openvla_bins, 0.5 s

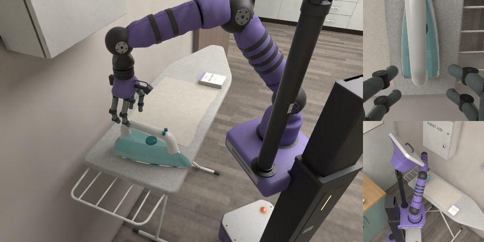R -172 -23 858, -3 75 66, -39 60 -70, 64, tips 18 -40 147, 18 39 147, -18 39 147, -18 -39 147. Camera 1609, 0 -75 -66

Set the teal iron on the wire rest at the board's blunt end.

165 145 129 126 131 124 74 128 136 127 128 119 127 128 119 127 128 137 127
